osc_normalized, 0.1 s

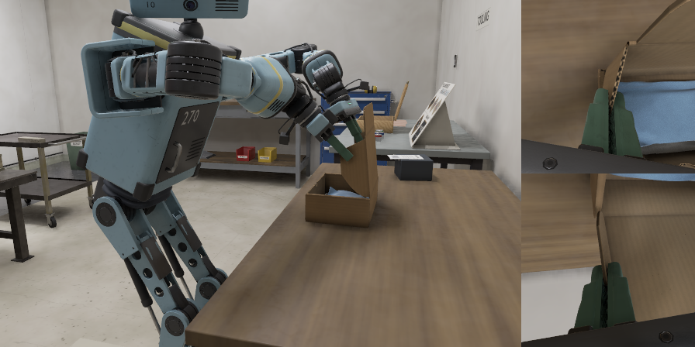R 561 -121 183, 68 17 -72, -27 96 -3, 3. L 569 129 185, 51 -12 -85, -29 -96 -3, 3. Base. Camera 686 -1149 378, -31 92 -23, 95 32 -1

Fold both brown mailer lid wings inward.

[-0.016, 0.016, -0.009, 0.007, -0.012, -0.077, 0.94, -0.011, -0.011, -0.004, -0.008, -0.013, 0.072, 0.94, 0.000, 0.000, 0.000]
